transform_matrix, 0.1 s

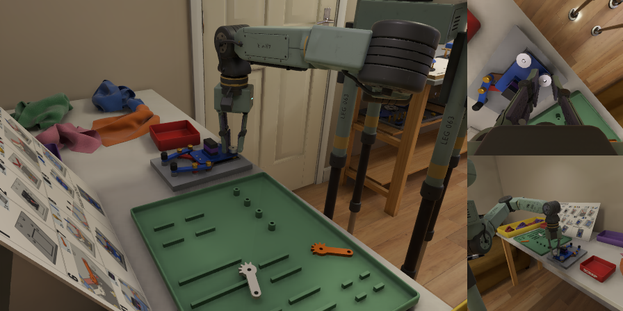R 499 -254 59, 0 0 -100, -46 89 0, 22. Camera 1118 265 436, -68 -57 -45, -64 76 1
matrix: -0.889 -0.457 0.004 0.499 -0.457 0.889 -0.003 -0.254 -0.002 -0.005 -1.000 0.059; gripper: 0.022

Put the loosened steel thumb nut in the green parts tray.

matrix: -0.571 -0.821 0.000 0.497 -0.821 0.571 -0.002 -0.254 0.002 -0.001 -1.000 0.059; gripper: 0.017
